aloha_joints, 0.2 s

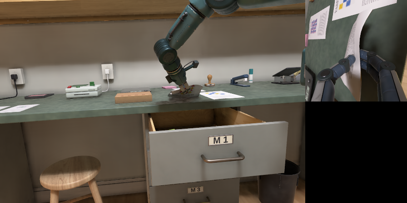R joints -40 -14 69 65 -60 63 -92, 559 332 236, 63 -44 -64, -77 -22 -60, 2, tips 0 -8 123, 10 9 123, -10 9 123. Torso joints 653. Camera -228 532 336, 98 -8 -18, -9 -99 -5
[-0.698, -0.240, 1.203, 1.134, -1.041, 1.093, -1.609, 0.02, 0.000, -0.008, 0.123, 0.010, 0.009, 0.123, -0.010, 0.009, 0.123, 0.653]

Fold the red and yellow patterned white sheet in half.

[-0.707, -0.206, 1.212, 1.088, -0.893, 1.089, -1.777, 0.01, 0.000, -0.007, 0.122, 0.010, 0.008, 0.123, -0.010, 0.009, 0.123, 0.653]
